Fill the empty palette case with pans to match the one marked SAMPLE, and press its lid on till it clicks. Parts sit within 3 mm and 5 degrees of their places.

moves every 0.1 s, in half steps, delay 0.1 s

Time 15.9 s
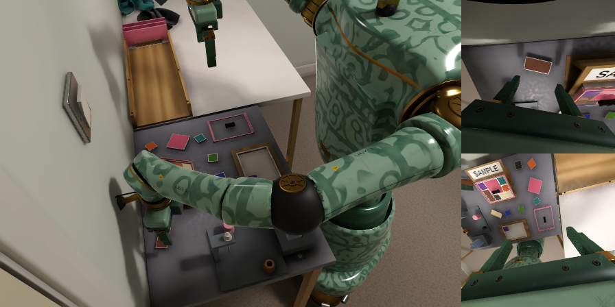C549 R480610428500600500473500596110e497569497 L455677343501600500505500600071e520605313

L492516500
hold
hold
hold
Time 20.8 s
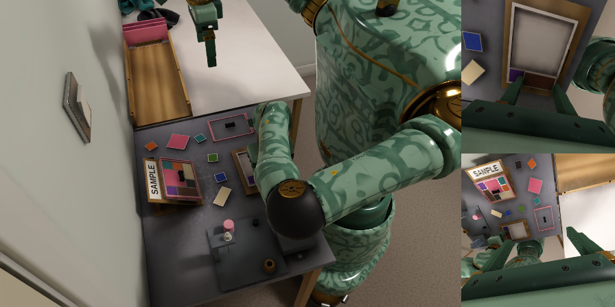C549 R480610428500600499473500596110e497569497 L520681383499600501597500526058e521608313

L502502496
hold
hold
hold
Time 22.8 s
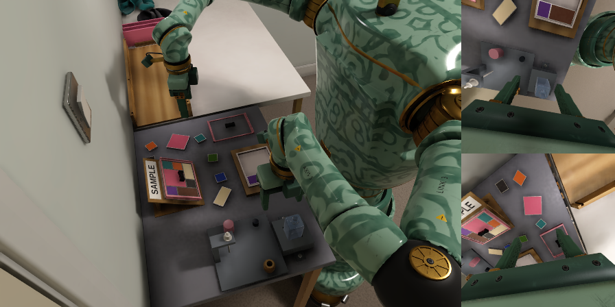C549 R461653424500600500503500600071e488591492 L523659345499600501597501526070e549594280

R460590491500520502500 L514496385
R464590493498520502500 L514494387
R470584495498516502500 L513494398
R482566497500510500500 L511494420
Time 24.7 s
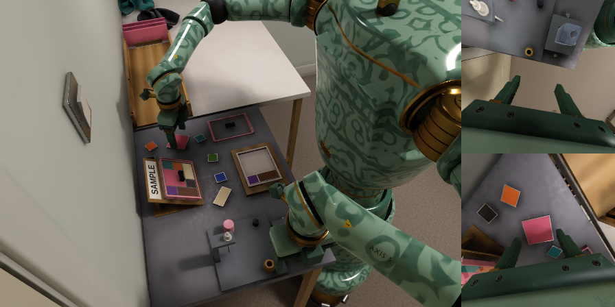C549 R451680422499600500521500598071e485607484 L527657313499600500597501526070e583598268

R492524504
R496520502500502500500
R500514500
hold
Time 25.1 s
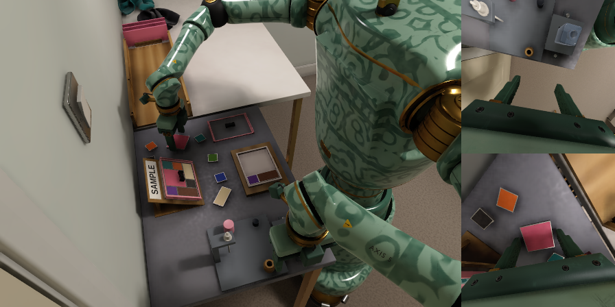C549 R450684423499600500521500598071e485609483 L527657313499600500597501526070e583598268

hold
hold
R500498500500500500479
hold
hold
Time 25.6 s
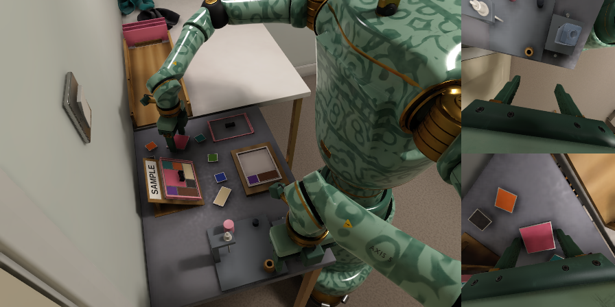C549 R450685423499600500522500598062e485610483 L527657313499600500597501526070e583598268

hold
R504486500500498500500
R508462498500496500500
R522446491500492500500
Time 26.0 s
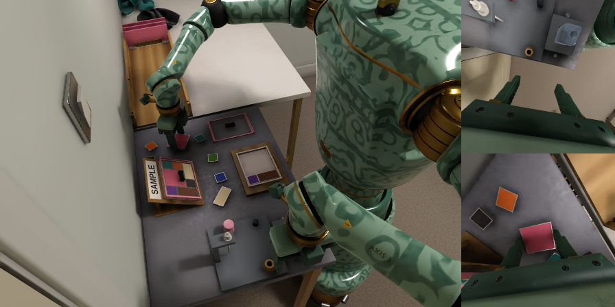C549 R450683423499600500521500598058e485609483 L527657313499600500597501526070e583598268

R549440480500486500500
R571452468500482500500
R585472461500480498500
R593488455500478498500
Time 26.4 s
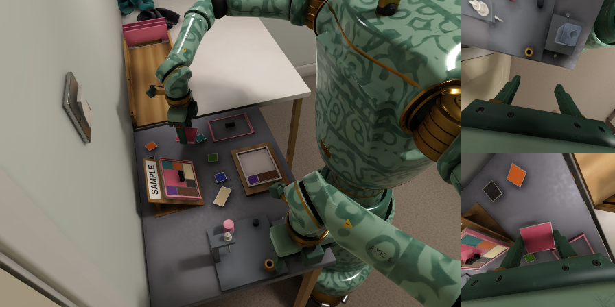C549 R461673418499600500510501599058e485603485 L527657313499600500597501526070e583598268

R595498455500480498500
R597502455500480498500
R595502455500480498500
R593500455500480500500e490512454
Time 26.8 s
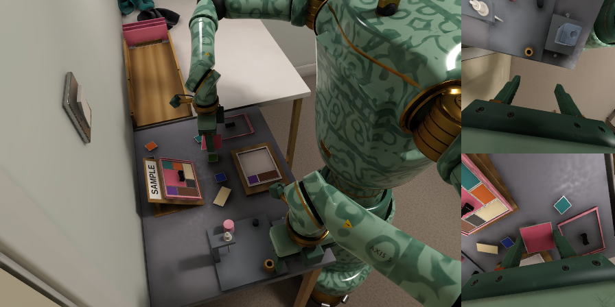C549 R481672408499600500495500600058e483602480 L527657313499600500597501526070e583598268

R591500457500480500500
R591504459500480498500
R591508457500480498500
R575518465500484500500
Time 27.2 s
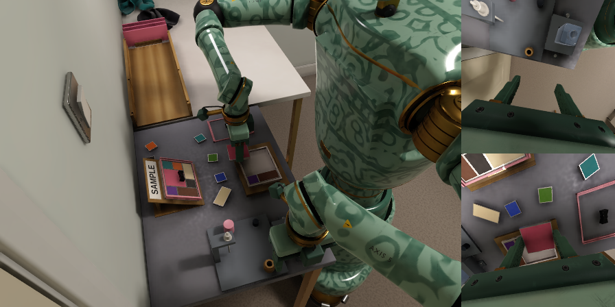C549 R500673399500600500481500598058e481605469 L527657313499600500597501526070e583598268

R551530478500488500500
R526528491
R508514498498498498500 L500498500
hold
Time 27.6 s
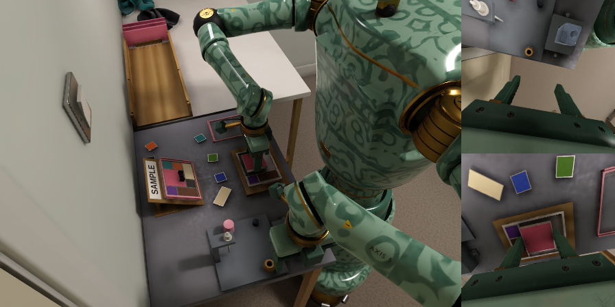C549 R509678395500600500474500596058e481608460 L527657313499600500597501526070e583598268

hold
hold
R500508498
R498514496
R498514496500498502500
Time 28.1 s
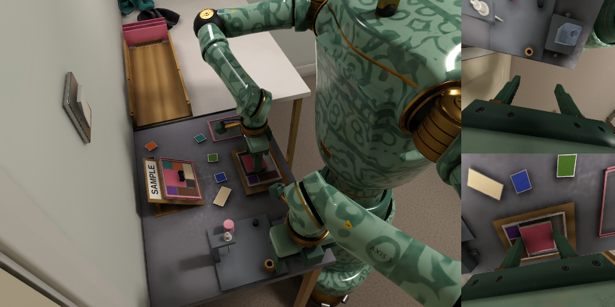C549 R509679394500600499474501596058e481609460 L527657312499600500597501526070e583598268

R498508498
R498504496500500500500
R498500496
R498498496
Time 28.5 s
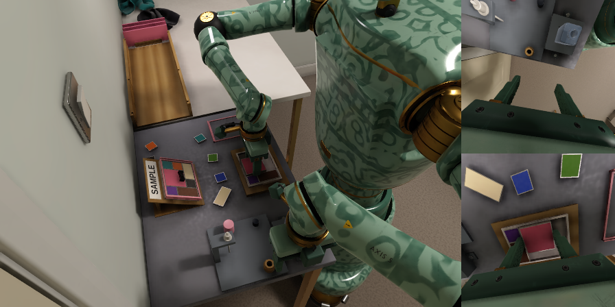C549 R508681394500600500473500596058e482610459 L527657312499600500597501526070e583598268

hold
hold
R498500498498500502515
R498500500500500502509
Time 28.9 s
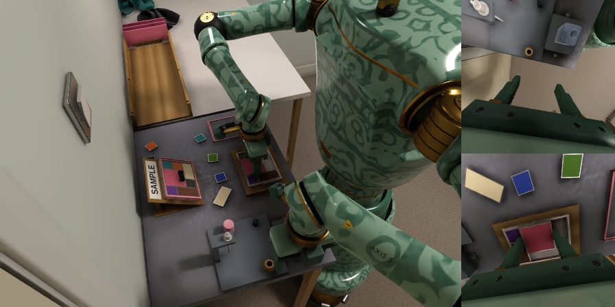C549 R508681393500600500473500596058e482610459 L527657312499600500597501526070e583598268

R500500500500498500500
R502498500
R500484500
R500460500500502502500
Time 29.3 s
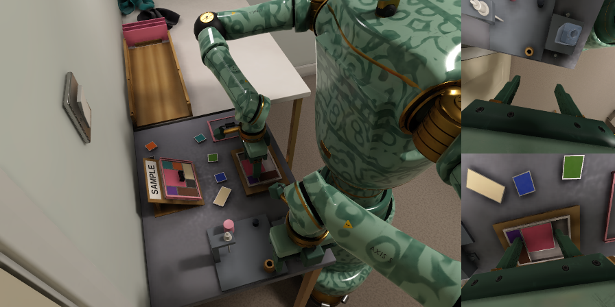C549 R508681393500600500473500596067e482610459 L527657312499600500597501526070e583598268

R490434500498502504500
R476414503498500506500e497448518
R450418506498500506500
R424438511498502506500
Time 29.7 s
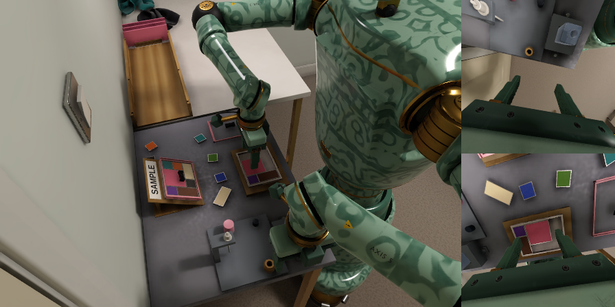C549 R505669393497600498473501596067e481602460 L527657312499600500597501526070e583598268

R404462515498502506500
R397486517500500508500
R391496518500502508500
R391500518498502508500
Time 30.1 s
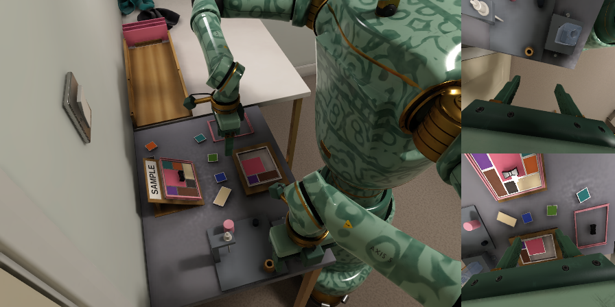C549 R486660396493600497474501597067e481595468 L527657312499600500597501526070e583598268

R393500518498502508500
R395500517498500510500
R392500516498500510500
R390500514498502508500
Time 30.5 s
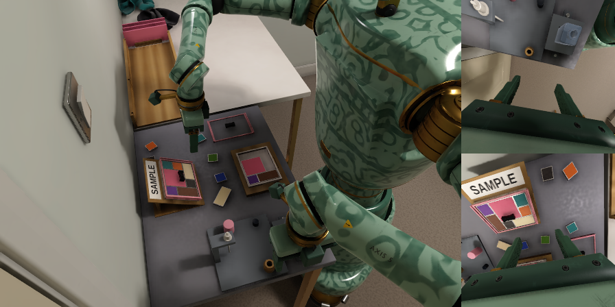C549 R463660400487599496475500597067e482594472 L527657312499600500597501526070e583598268

R392500514498502508500
R392504514498502510500
R410514511498500508500
R442526508498500506500
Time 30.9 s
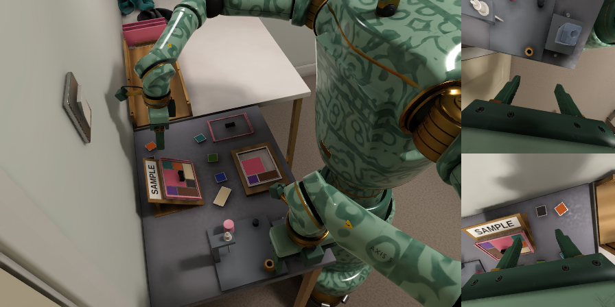C549 R440660403482598495476500597067e482595469 L527657312499600500597501526070e583598268

R472524505
R492514502
hold
R502500500
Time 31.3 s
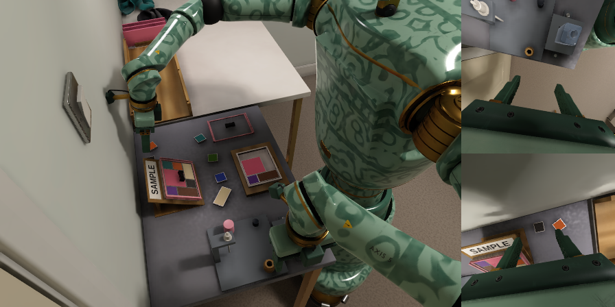C549 R432664404480598495476500597067e481598467 L527657312499600500597501526070e583598268

hold
R500512500500500500474
R500536498e500530496
R500560498
